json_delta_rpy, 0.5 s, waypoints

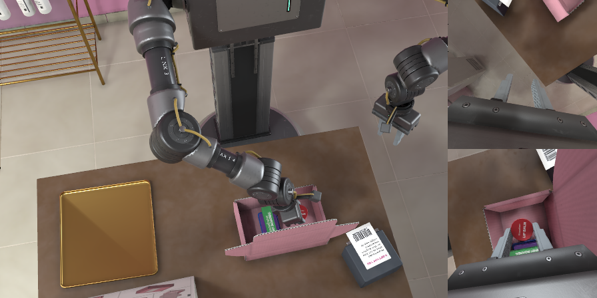R 546 26 911, -1 37 -93, 100 0 -1, 42. L 425 302 1034, 13 0 -99, -81 -57 -11, 40. Base. Camera 1062 -228 2391, -45 5 -89, 19 98 -4

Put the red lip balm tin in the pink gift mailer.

{"right": {"position": {"x": 1.6, "y": 13.3, "z": -88.1}, "rotation": {"roll": 0.3, "pitch": -0.2, "yaw": 0.2}, "grip": 0.30}, "left": {"position": {"x": 0.1, "y": -0.6, "z": 0.1}}}
